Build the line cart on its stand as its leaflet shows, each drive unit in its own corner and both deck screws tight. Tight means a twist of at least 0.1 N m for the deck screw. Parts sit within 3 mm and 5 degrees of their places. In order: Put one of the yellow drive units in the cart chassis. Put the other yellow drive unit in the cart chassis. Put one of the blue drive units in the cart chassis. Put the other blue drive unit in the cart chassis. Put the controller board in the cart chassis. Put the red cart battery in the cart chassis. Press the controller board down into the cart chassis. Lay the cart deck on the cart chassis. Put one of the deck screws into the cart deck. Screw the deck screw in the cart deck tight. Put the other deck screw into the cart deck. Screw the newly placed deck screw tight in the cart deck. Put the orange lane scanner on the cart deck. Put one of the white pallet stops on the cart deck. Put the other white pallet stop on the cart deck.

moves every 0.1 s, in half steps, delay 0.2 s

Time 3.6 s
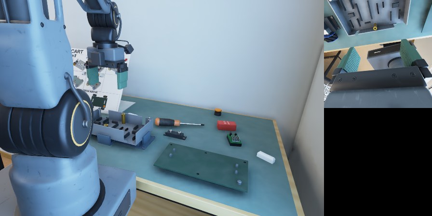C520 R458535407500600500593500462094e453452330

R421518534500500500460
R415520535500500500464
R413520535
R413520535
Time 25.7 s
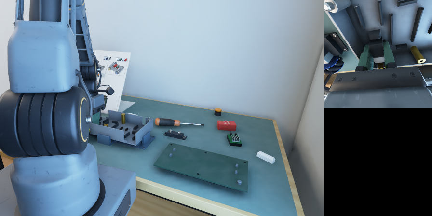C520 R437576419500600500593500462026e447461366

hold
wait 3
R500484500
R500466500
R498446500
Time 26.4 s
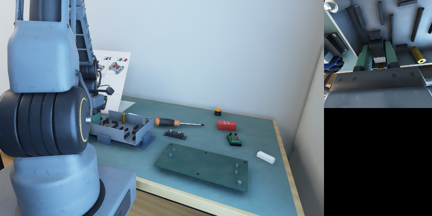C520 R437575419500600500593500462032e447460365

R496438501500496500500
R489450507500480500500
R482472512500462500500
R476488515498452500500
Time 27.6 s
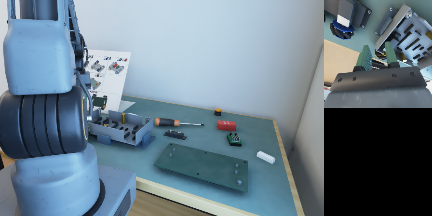C520 R425559426500600500590500544032e444459361

R472496517500444500500
R470496516500446502500
R470498516500446502500
R472498515500446500500
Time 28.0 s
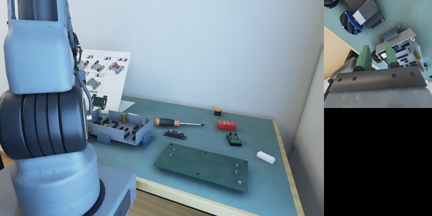C520 R419558429500600500568500574032e442460363

R470500514500446500500
R470500516500446500500
R472502515500446500500
R470502514500446500500
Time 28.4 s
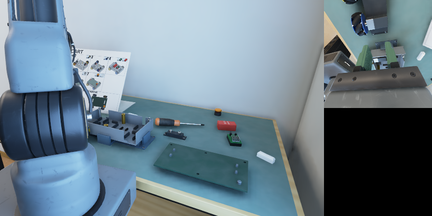C520 R411557433500600500526500596032e438463367

R470504516502446500500
R472506517502444500500
R472506515500444500500
R472506517500446500500
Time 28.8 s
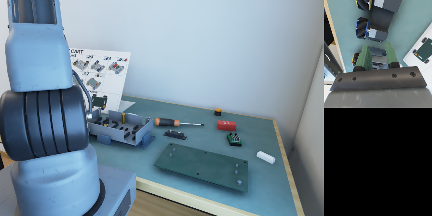C520 R404558437500600500484500599032e435466371

R471508518500446502500
R470508516500446502500
R470506514500446500500
R470506514500446500500
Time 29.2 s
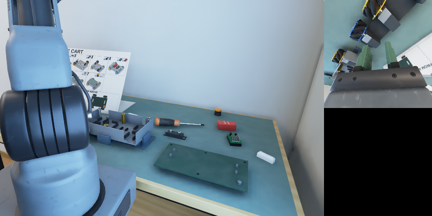C520 R398560440500600500445500583032e431469374

R472508517500446500500
R474510515500448500500
R478514511500454500500
R487524506502474500500
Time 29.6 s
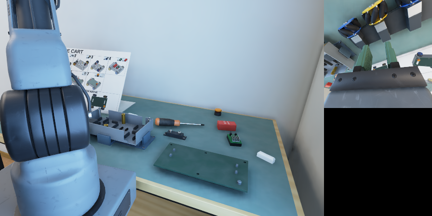C520 R391561444500600500415501553032e427474378

R494530503
R498520500
R500506498500500502500
hold
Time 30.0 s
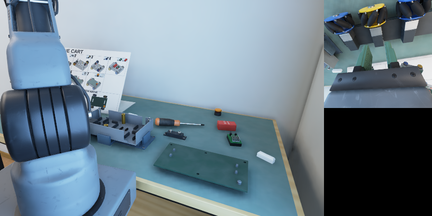C520 R389566445501600500408500539032e425476380

R500500500500500500500
R500502502500500500505
R500506502
R500512500
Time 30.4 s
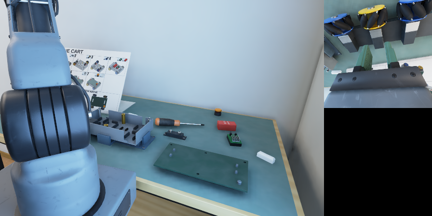C520 R389567445500600500408500538032e425476380

R500522500
R500528500
R502530500
R502530500
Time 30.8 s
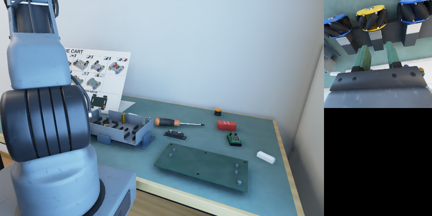C520 R389570445500600500408500538037e425478382

R500524500
R500518500
hold
hold
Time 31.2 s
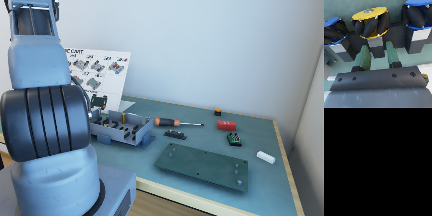C520 R389576445500600500408500538037e424480383

hold
R500500500500500500462
hold
hold
hold
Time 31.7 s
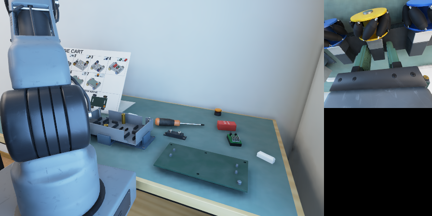C520 R389577445500600500408500538037e424480383

hold
hold
hold
hold
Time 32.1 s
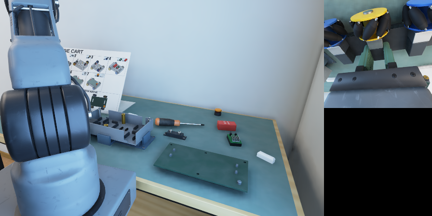C520 R389577445500600500408500538025e424480383

R500482500
R500462500
R500440500
R502428498
R508428497500506500500
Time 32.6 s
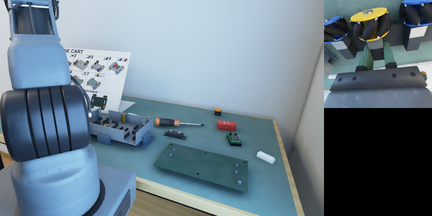C520 R389570445500600500408500538025e425477381

R519440494498512500500
R532464490498528500500
R540484487500544500500
R546492484500550500500
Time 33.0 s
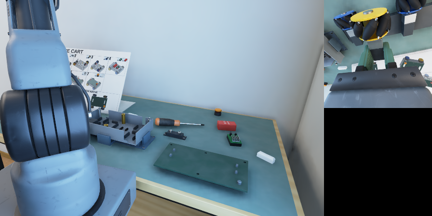C520 R393557444500600500413500549025e429471376

R550496484500552500500
R553496483498552500500
R553496483498550500500
R553496483500550498500
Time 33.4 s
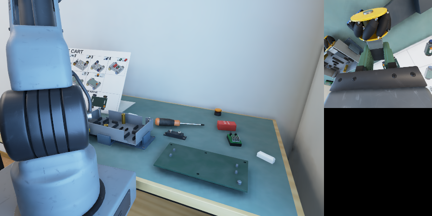C520 R404556440500600500438500579025e435466372

R555496483500552498500
R553496483500552500500
R553496483500550500500
R553496483500550500500
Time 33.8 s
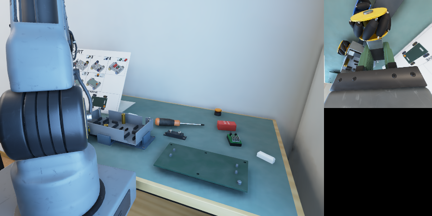C520 R415556436500600500474500597025e440462367

R553496483498552500500
R553496483498550500500
R552496485500550500500
R550496484500550500500
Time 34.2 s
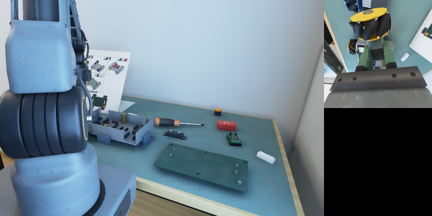C520 R427555432500600500513500599025e445460363

R550498484500550500500
R552500485500552500500
R554500485500552500500
R552500485500550500500
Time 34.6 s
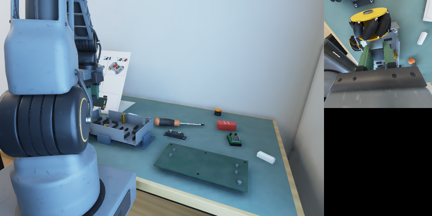C520 R439555429500600500551500586025e449458359

R552502485500550500500
R552502485500550500500
R552502487500550498500
R552502485498552498500
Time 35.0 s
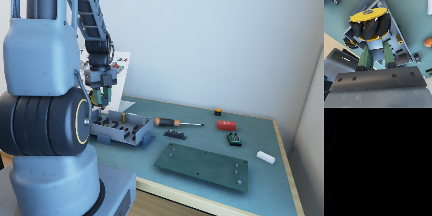C520 R451555425499600500580500560025e453456356

R552504487500552500500
R552504487500550500500
R552502485500550500500
R552502485500550500500
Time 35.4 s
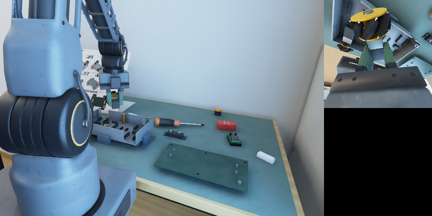C520 R462556422500600500597500524025e456456355

R552502485500550500500
R552502487500552500500
R550502486500550498500
R540502489500540498500
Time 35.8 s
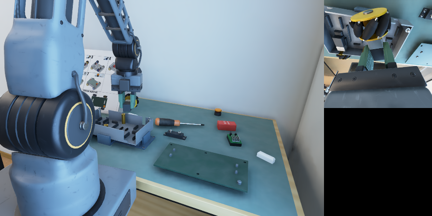C520 R474557419499600500599501484025e459456353

R529502492500528500500
R515500496500514500500
R504498499
R500498500
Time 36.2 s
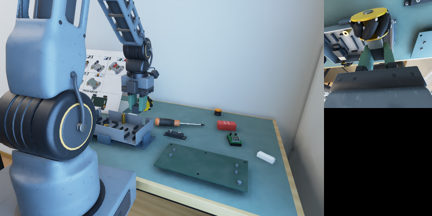C520 R481558417500600500593500462025e460456353

hold
R500500500
R500510500
R500522500
R502528502
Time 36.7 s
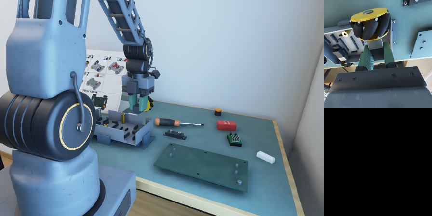C520 R481558417500600500593500462025e461456354

R502526502
R500514500
hold
R500498500
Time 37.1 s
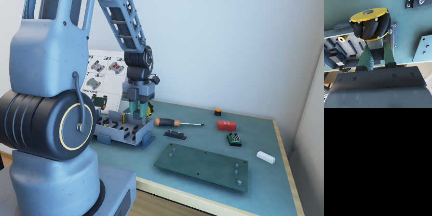C520 R481564417500600500593500462025e462457357

hold
R500500500
R500504500
R500508500
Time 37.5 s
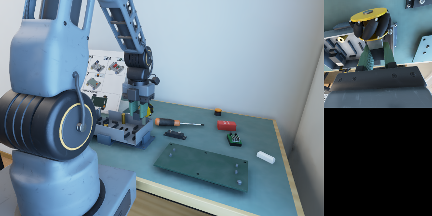C520 R481564417500600500593500462025e462457357

R500508500
R500508500
R500508500
R500510500
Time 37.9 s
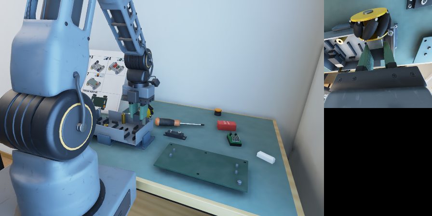C520 R481566417500600500593500462025e462458359

R500510500
R500508500
R500508500
R500508500
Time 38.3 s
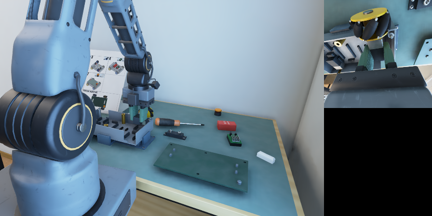C520 R481568417500600500593500462025e463459360

R500510500
R500510500
R500508502
R500508500
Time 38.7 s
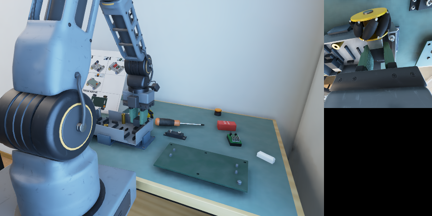C520 R481571417500600500593500462025e463459362

R500510500
R500510500
R500508500
R500508500
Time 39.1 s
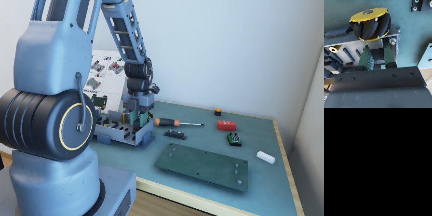C520 R481573417500600500593500462025e464460363

R500510500
R498512500
R500508500
R500508500
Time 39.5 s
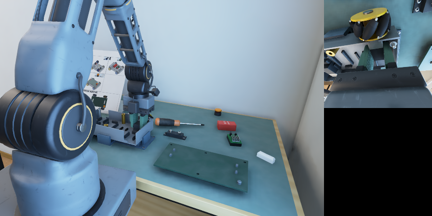C520 R481575417500600500593500462025e464461365

hold
hold
R500502502500500500514
R500500502500500500507
hold
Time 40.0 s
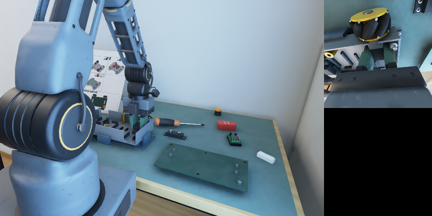C520 R481576417500600500593500462025e464461365

hold
hold
hold
hold
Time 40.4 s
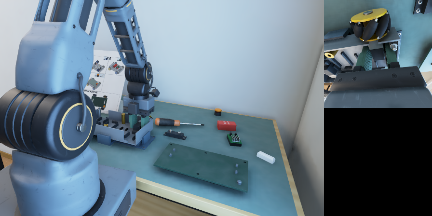C520 R481576417500600500593500462032e464461365

hold
R500482500
R498460500
R492438501
R481430504
R454452512
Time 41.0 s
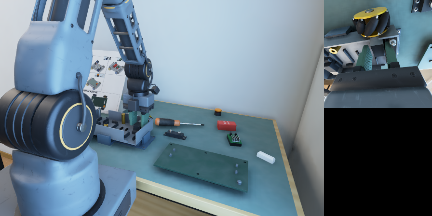C520 R481570417500600500593500462032e462458360

R427482519
R417498521
R417500521
R417502521
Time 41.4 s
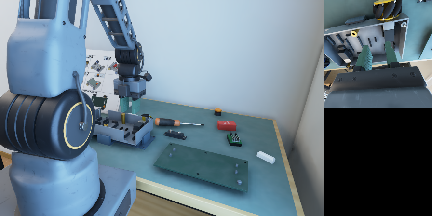C520 R469561420500600500593500462032e457457357

R415502521
R415502521
R415502521
R415502519
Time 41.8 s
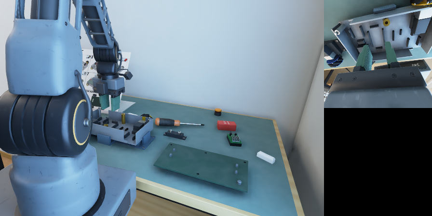C520 R450561425500600500593500462032e451458360

R415502519
R415502519
R415502521500502502500
R415502521
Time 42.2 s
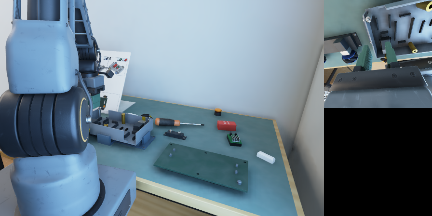C520 R431561430500600500593500462032e445460365

R417504521
R423516518
R433530518
R463540509
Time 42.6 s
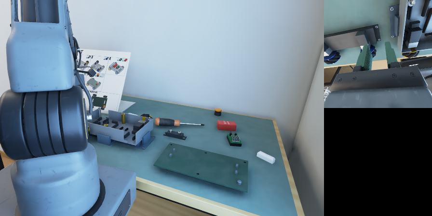C520 R412562434500600500592500462032e437465370

R490540503
R500524500
hold
hold
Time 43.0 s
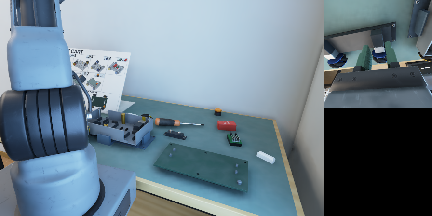C520 R405570436500600500592500462032e433469375

hold
R500512498
R500526498
R502532498
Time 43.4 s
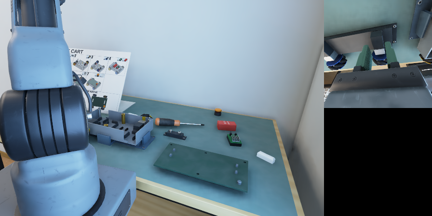C520 R405571436500600500592500462032e433469375

R502526500
R500516500
hold
hold
